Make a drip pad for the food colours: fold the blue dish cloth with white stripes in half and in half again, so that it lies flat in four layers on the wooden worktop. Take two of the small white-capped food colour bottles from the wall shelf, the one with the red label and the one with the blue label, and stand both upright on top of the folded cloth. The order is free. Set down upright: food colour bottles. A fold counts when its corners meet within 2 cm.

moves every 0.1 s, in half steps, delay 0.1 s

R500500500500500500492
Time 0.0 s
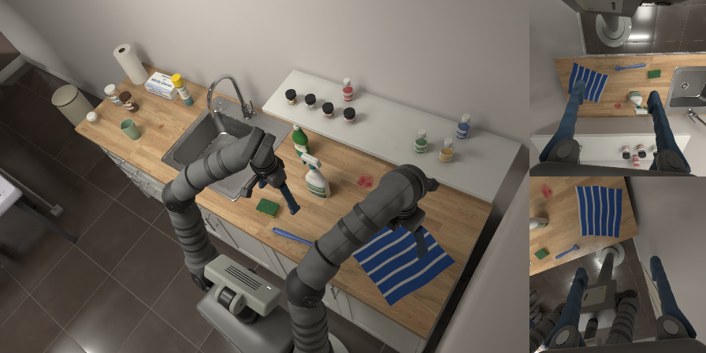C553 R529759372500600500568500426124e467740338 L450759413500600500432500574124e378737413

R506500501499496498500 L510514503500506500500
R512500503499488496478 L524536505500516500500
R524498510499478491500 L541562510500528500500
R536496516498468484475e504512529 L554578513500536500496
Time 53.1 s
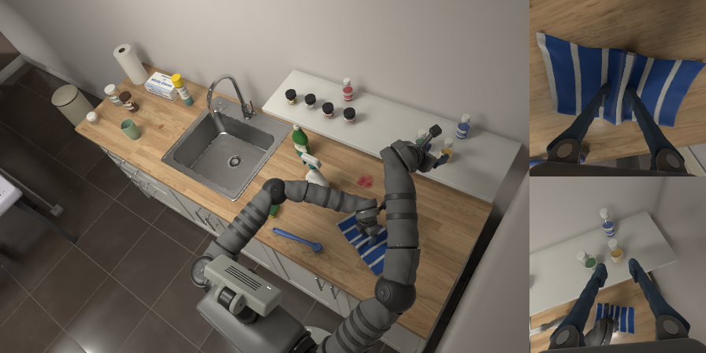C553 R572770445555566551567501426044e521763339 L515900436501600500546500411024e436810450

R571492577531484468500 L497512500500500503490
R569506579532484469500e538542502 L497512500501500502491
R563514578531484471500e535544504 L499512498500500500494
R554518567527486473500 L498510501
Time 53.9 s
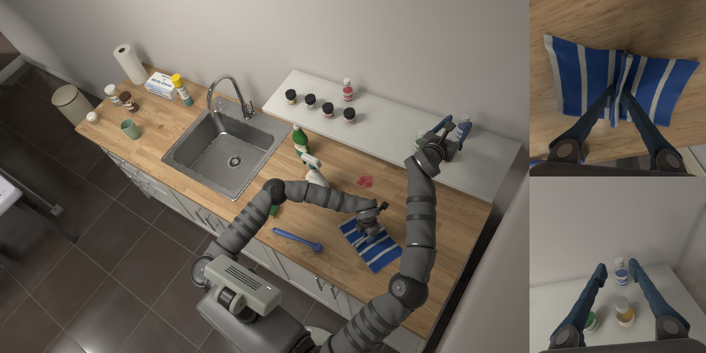C553 R592770467559529575578500438044e530776342 L515901436500600500546500411005e436810450

R501502502
hold
L498504501
L495480496500502500500
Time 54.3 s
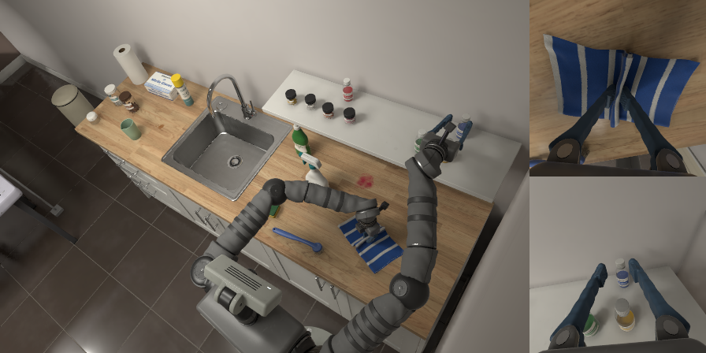C553 R592770468559528575579500438044e530776342 L515901436500600500546500411005e436810450

L491448491500506500500
L489412488500508500500
L487392485500510500500
L482384481500512503500
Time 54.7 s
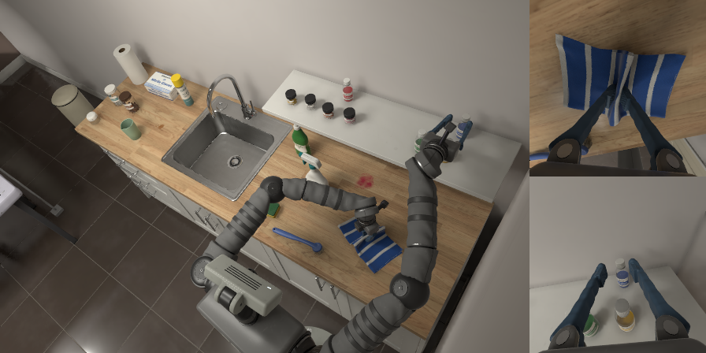C553 R592770468559528575579500438044e530776342 L513891434501600500543500410005e433801451

L476386473500516503500
L463408455500526503500
L451434442500536500500
L441458432500542500500
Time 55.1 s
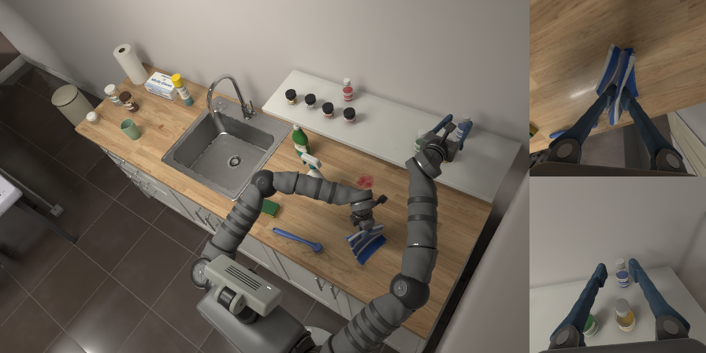C553 R592770468559528575579500438044e530776342 L508872428500600500531500405005e428789450

L437470427498544501500
L436476425498546501500
L436478425498546501500
L436484425500546503500
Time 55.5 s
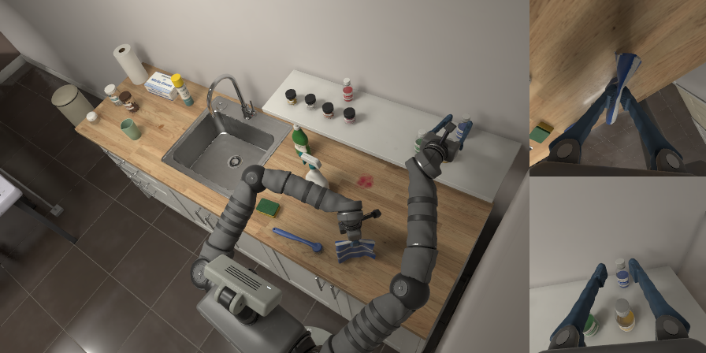C553 R592770468559528575579500438044e530776342 L497866415501600500504500400004e422783451

L436490425500546503500
L436498425500546503500
L436500425498546501495
L437502427498546501500e497486492
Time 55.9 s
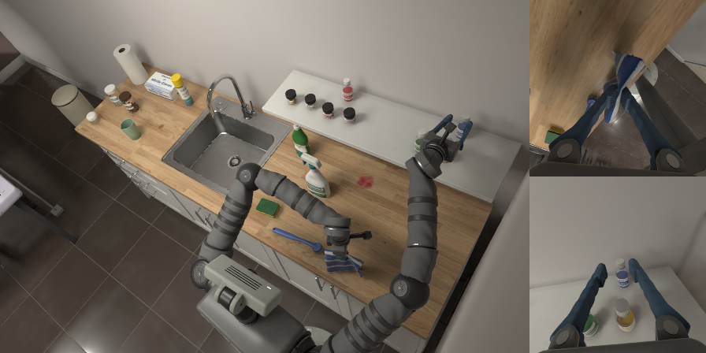C553 R592770468559528575579500438044e530776342 L485864402500600501475501403004e420780450

L437504427498546501500e500486490
L437510427498544501500
L441522432498542501500
L458552452498530501500
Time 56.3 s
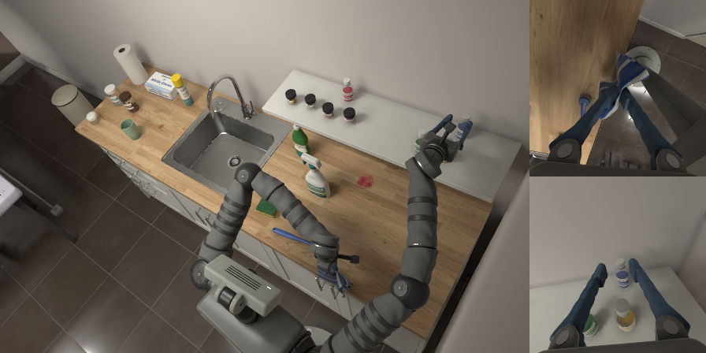C553 R592770468559528575579500438044e530776342 L474865388501600501449501414003e421778448

L479582474498516501500
L496600495497506502500
L507600510495502504500
L522584531492500506500
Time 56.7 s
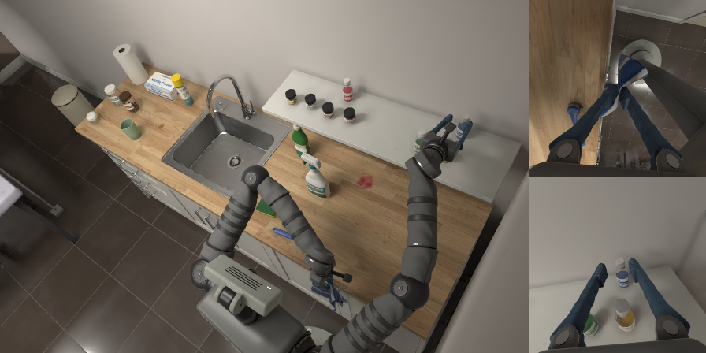C553 R592770468559528575579500438044e530776342 L470880384499600500440499420003e427787449

L535564549489500508500
L544546562485500511500
L548534567481500511500
L550526570481500511500
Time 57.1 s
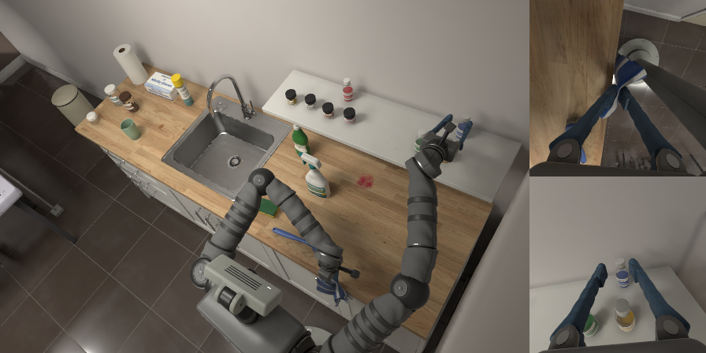C553 R592770468559528575579500438044e530776342 L478892394492599490440487421003e427798455

L551522571484500512500
L553516570484500512500
L553512570484500512500
L553510573484500512500
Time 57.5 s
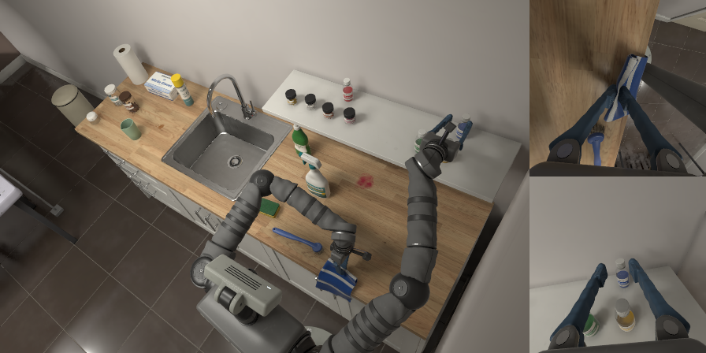C553 R592770468559528575579500438044e530776342 L487895407484596479442474423003e427805457

L553512573485500511500
L553510570485500511500
L553510570485500511500
L552510569487500509500
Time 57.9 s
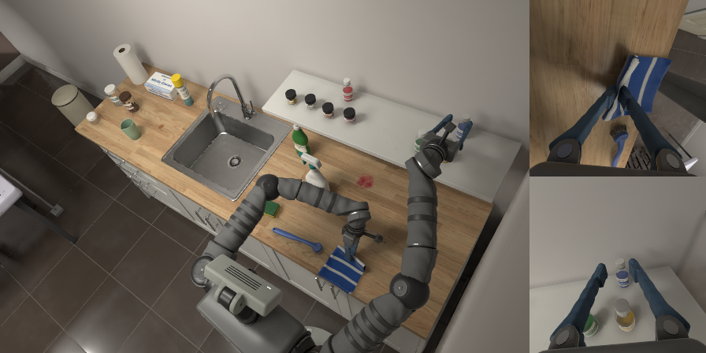C553 R592770468559528575579500438044e530776342 L497897420477592469445461426003e433812454

L550510565489500508500
L546510560491500509500
L541508554495500506500
L527504535497502502500
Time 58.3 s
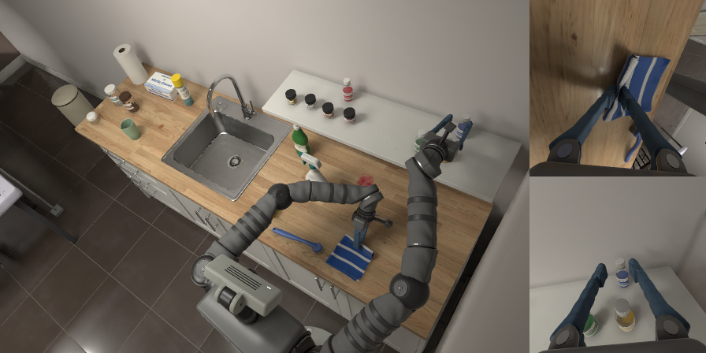C553 R592770468559528575579500438044e530776342 L505899431472588462447453429003e443820444

hold
hold
hold
hold
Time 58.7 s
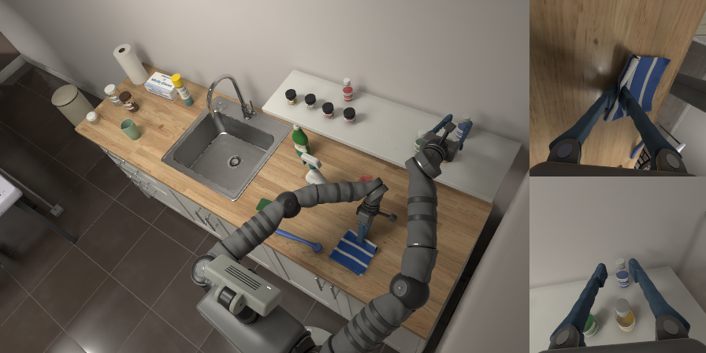C553 R592770468559528575579500438044e530776342 L507899433472588462446453430003e445822442

hold
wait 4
L502500503500500500513
L505498506500500500521
L508498511502498499500
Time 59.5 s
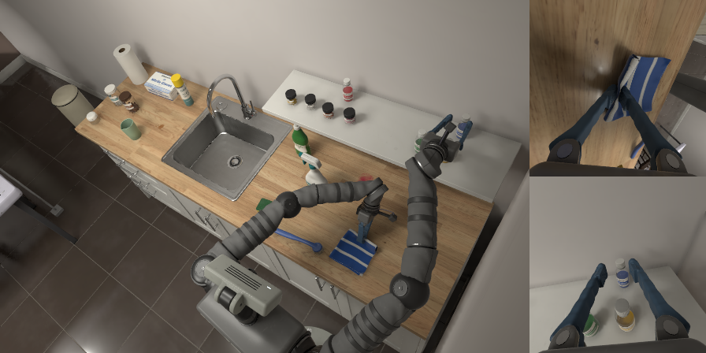C553 R592770468559528575579500438044e530776342 L507899434472588462446453430003e446822441

L512494516505498496500
L520484528513498491500
L525470531521500488500
L515450514524500482500
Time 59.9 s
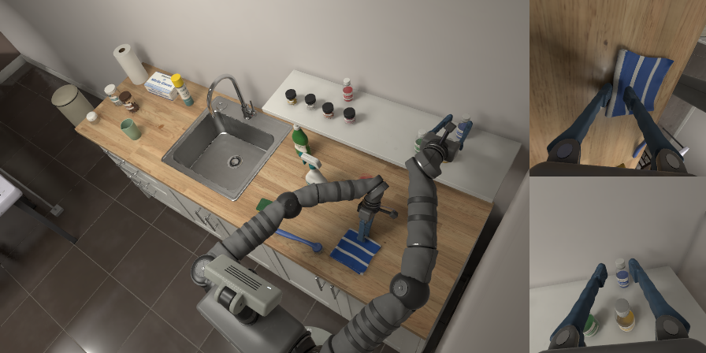C553 R592770468559528575579500438044e530776342 L510896438477592468445460426024e446819441

L498434484526500481500
L480440448526500481500
L467462413525500480500
L458484390523500481500
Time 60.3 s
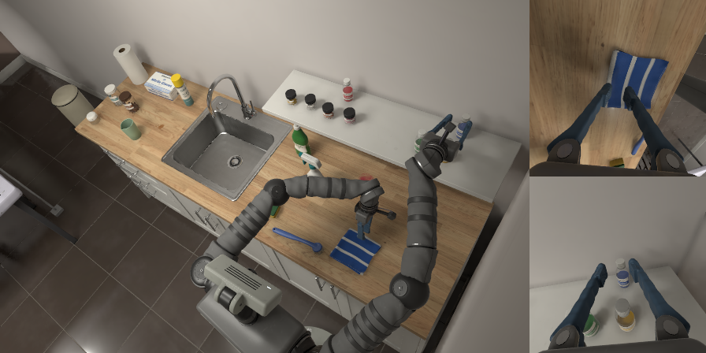C553 R592770468559528575579500438044e530776342 L508887431488598484442480421024e435803449

L452494382522500482500
L455498390518500484500
L461500408516500488500
L474498437511500492500
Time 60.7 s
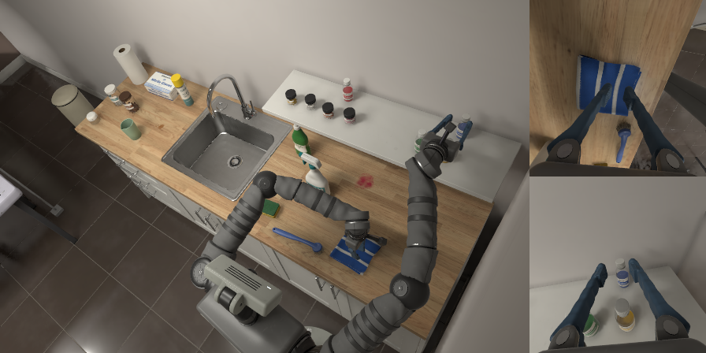C553 R592770468559528575579500438044e530776342 L500886410499600499440499420024e431794450

L485498466
hold
L499502498
hold
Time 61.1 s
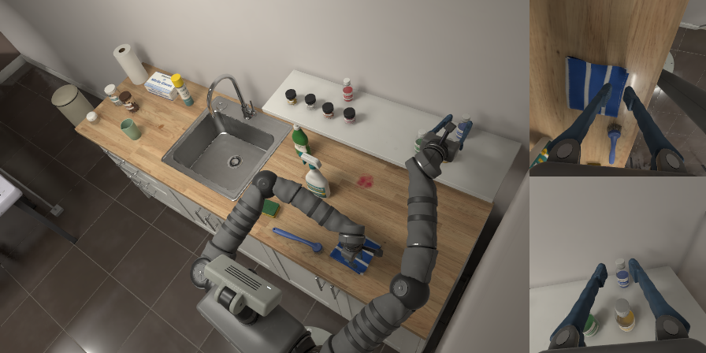C553 R592770468559528575579500438044e530776342 L499886407500600500440501420024e432793448

L500502500498500501476
L507506493
L517516483
L527526473
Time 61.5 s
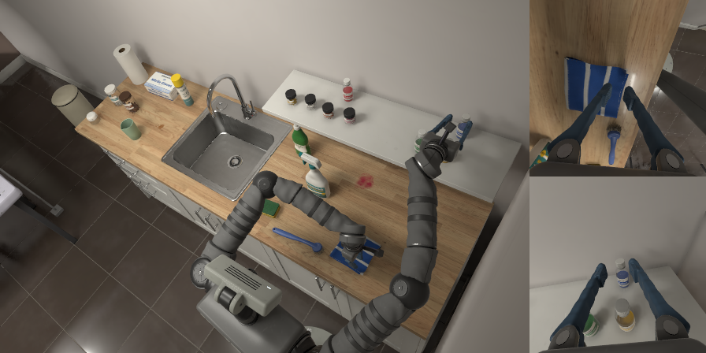C553 R592770468559528575579500438044e530776342 L500887406500600500440500420010e433794448

L531536471
L528542475
L520544480
L513542488
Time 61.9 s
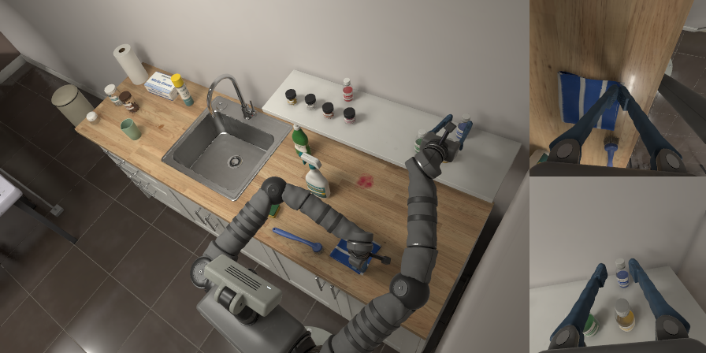C553 R592770468559528575579500438044e530776342 L505894401499600500440499420000e439799443

L507540493
L503534498
L500528500
L500518500
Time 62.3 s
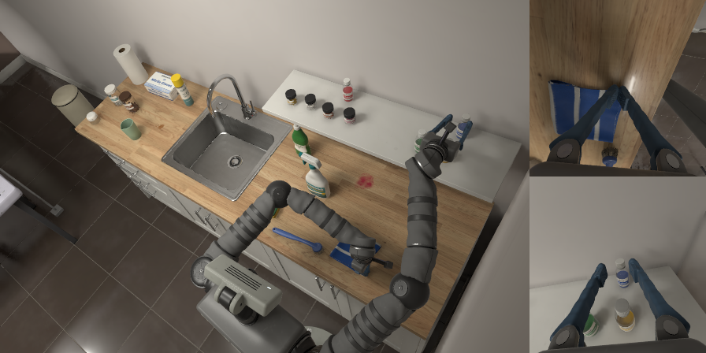C553 R592770468559528575579500438044e530776342 L506900400499600500440500420000e441803443

hold
L498494501
L497474502
L479460512
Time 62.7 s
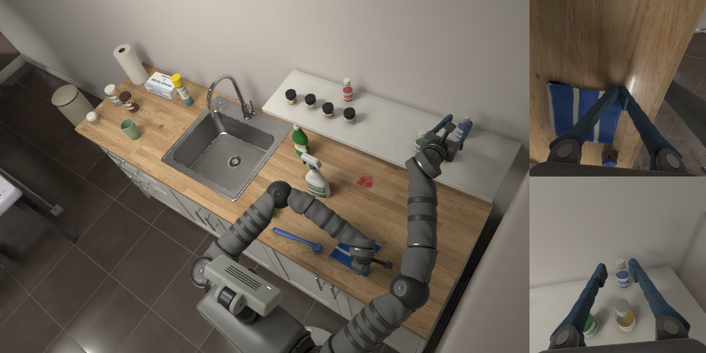C553 R592770468559528575579500438044e530776342 L506899400500600500440500420000e441803443

L451460528
L424474545e433460551
L405486553
L405500553
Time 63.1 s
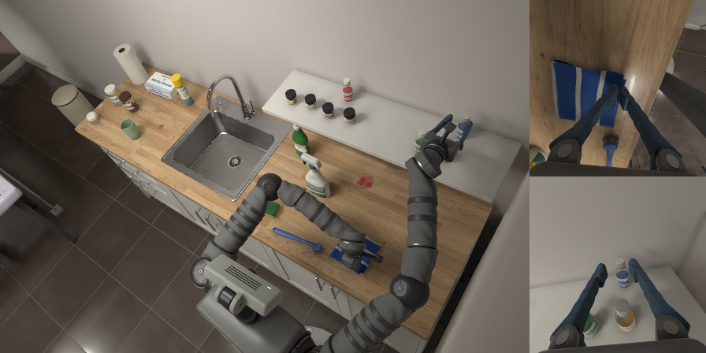C553 R592770468559528575579500438044e530776342 L492894408501600500440500420000e431796451

L413512548
L435522537
L460530524
L482530513
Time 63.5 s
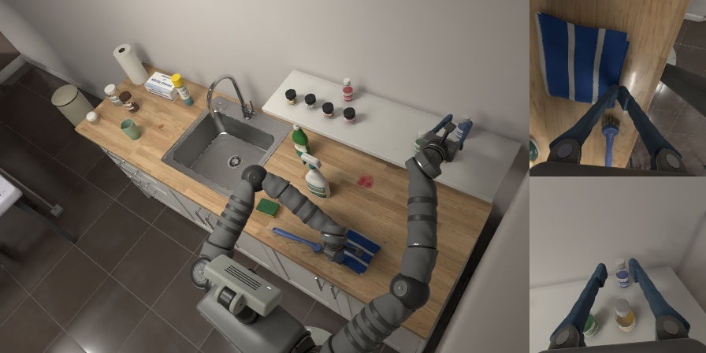C553 R592770468559528575579500438044e530776342 L481898414500600500440500420000e420796459

L494528505
L498520501
L500512500
L498504501
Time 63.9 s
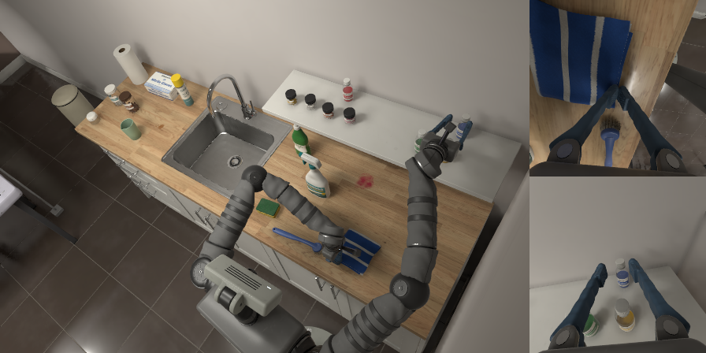C553 R592770468559528575579500438044e530776342 L481901415500600500440500420000e421798459

L497504502
L495504504
L494504505
hold
L495502504
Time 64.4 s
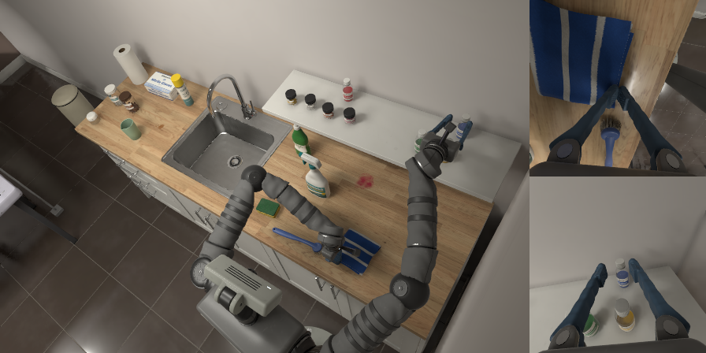C553 R592770468559528575579500438044e530776342 L480901415500600500440500420000e420797460

L497488502
L498464501
L509438499
L521418495
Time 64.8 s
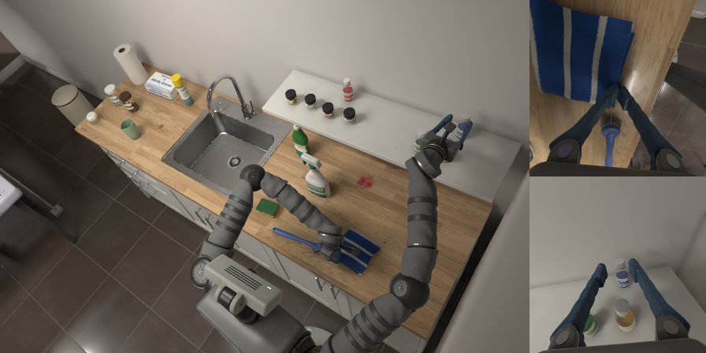C553 R592770468559528575579500438044e530776342 L480895416500600500440500420000e418794459

L523430494
L516458496
hold
hold
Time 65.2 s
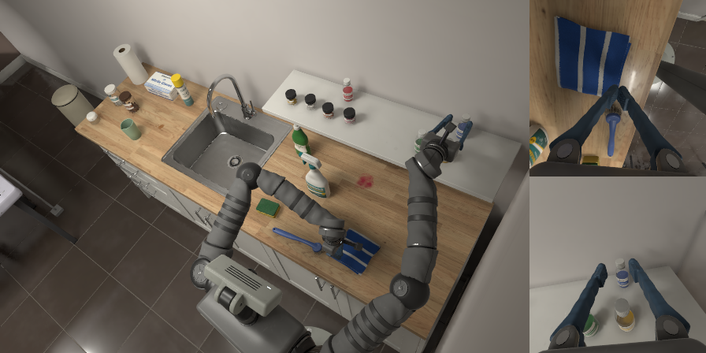C553 R592770468559528575579500438044e530776342 L483886415500600500440500420000e418790457

L500500500
L500500500500500500540
L500502500500494500540
L502504499500484500540
L504504495500472500540
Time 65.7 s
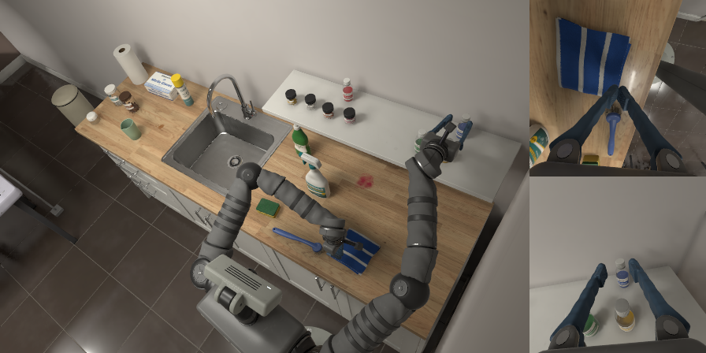C553 R592770468559528575579500438044e530776342 L483886415500600500442500418000e418790457

L504506492500464500540
L504506492500460500540
L504508492500458500540
L506508491502456499531
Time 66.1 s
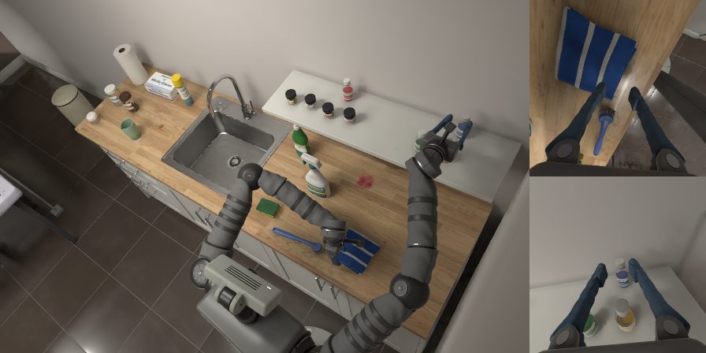C553 R592770468559528575579500438044e530776342 L484887414500600500465500406080e420791457

L506508491502456499500
L506506491500456500500
L504506492500458500500
L504506492500458500500
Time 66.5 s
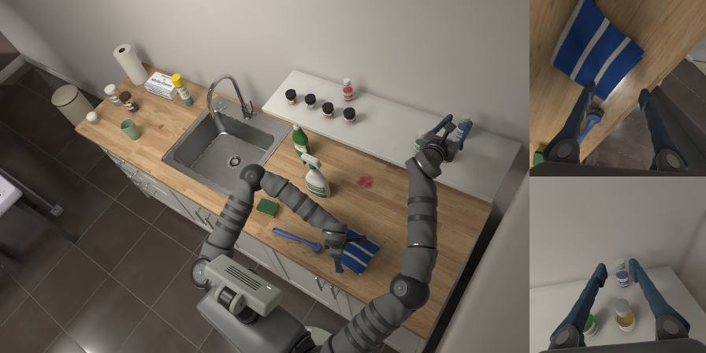C553 R592770468559528575579500438044e530776342 L485889412500600500492500400088e421792456

L504508492500458500500
L505508494500456500500
L505508494500456500500
L506508491500456500500
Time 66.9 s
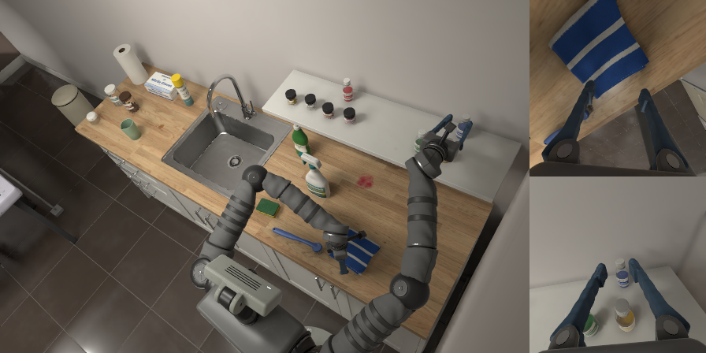C553 R592770468559528575579500438044e530776342 L486890411500600500516500401088e423794456

L506510491500458500500
L504514492500458500500e511506495
L504518492500456500500
L504522492500456500500
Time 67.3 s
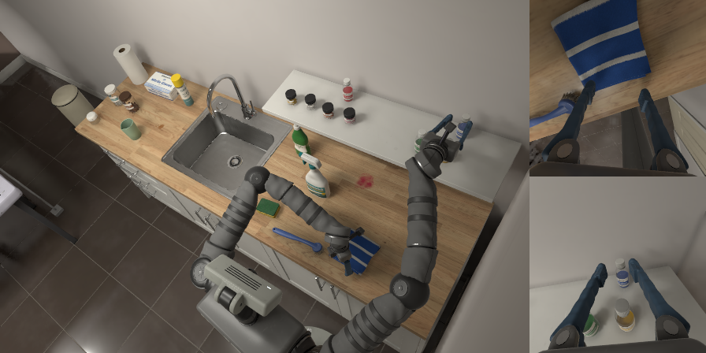C553 R592770468559528575579500438044e530776342 L486892409499600500545500411088e425795455

L504522492500458500500
L504520492500462500500
L503518493500468500500
L502512496502478499500
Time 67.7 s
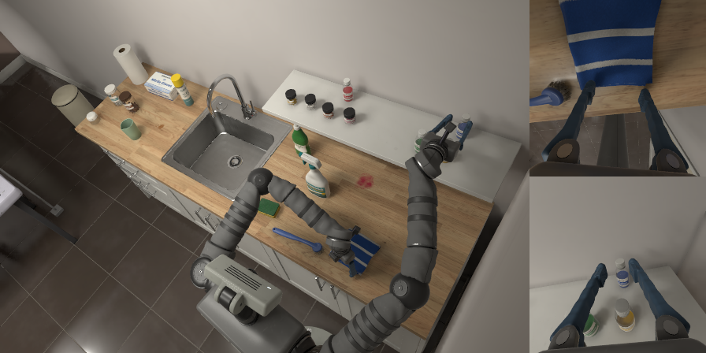C553 R592770468559528575579500438044e530776342 L487896408499600500566500424088e427798455

L502506499
L502502499500496500500
hold
L500500500
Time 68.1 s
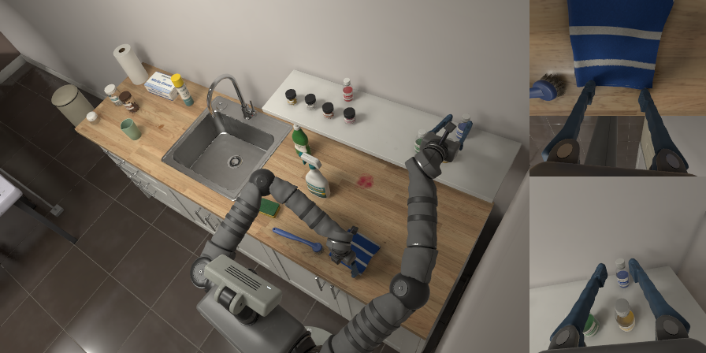C553 R592770468559528575579500438044e530776342 L488897407500600500569501428088e428799455

hold
L497504500
L496508501
L496514501
L497516500
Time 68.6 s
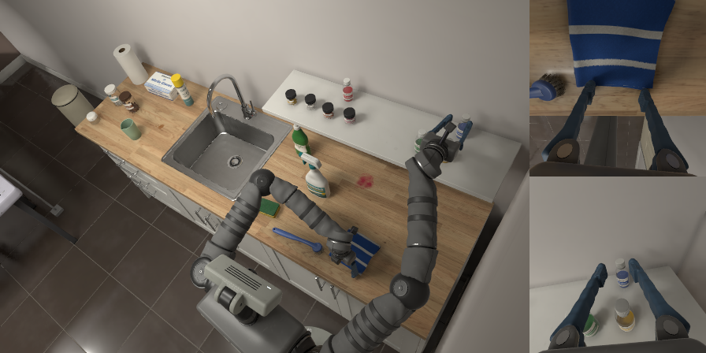C553 R592770468559528575579500438044e530776342 L487898408499600500569501428088e427799455

L500516500
L500512500500500500503
hold
L498506501500500500507
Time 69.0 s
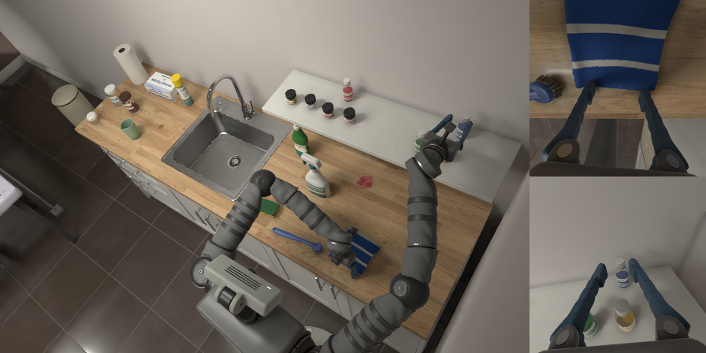C553 R592770468559528575579500438044e530776342 L487900407499600500569501428090e428800455

hold
L497506502500500500503
L496506505
L496506505
